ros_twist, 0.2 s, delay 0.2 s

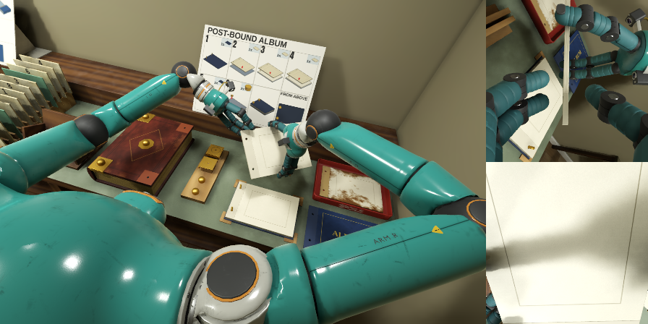R 517 -223 156, 45 38 -81, -66 -47 -58, 126, tips 0 -79 143, 12 79 143, -12 79 143. L 520 -124 204, -13 -88 -46, -46 -36 81, 31, tips 0 25 145, 12 -24 147, -12 -24 146. Base. Camera -59 -245 676, 68 14 -72, 28 -96 7

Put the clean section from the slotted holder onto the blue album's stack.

right_twist: {linear: {x: -0.047, y: -0.023, z: -0.043}, angular: {x: -0.07, y: 0.27, z: -0.26}}
right_gripper: {position: 0.126}
right_thumb: {thumb_x: 0.000, thumb_y: 0.000, thumb_z: 0.000}
right_index: {index_x: 0.000, index_y: 0.000, index_z: 0.000}
right_middle: {middle_x: 0.000, middle_y: 0.000, middle_z: 0.000}
left_twist: {linear: {x: 0.029, y: 0.150, z: 0.025}, angular: {x: 0.62, y: -0.42, z: 0.44}}
left_gripper: {position: 0.046}
left_thumb: {thumb_x: 0.000, thumb_y: 0.019, thumb_z: 0.000}
left_index: {index_x: 0.000, index_y: -0.017, index_z: 0.000}
left_middle: {middle_x: 0.000, middle_y: -0.017, middle_z: 0.000}
cmd_vel: {linear: {x: 0.000, y: 0.000}, angular: {z: 0.00}}
